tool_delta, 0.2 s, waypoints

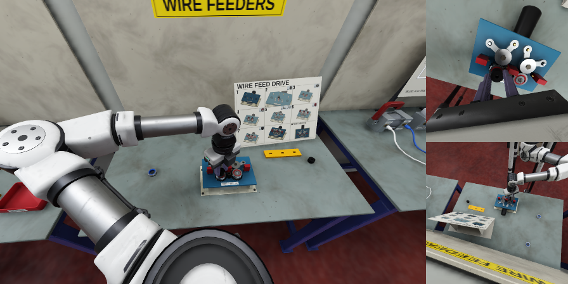R 30 485 322, 0 100 -1, 80 1 61, 26. Base. Head -4 47. Camera 597, 0 73 69, 100 0 0

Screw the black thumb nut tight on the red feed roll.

R499501500499500563491 B500500500
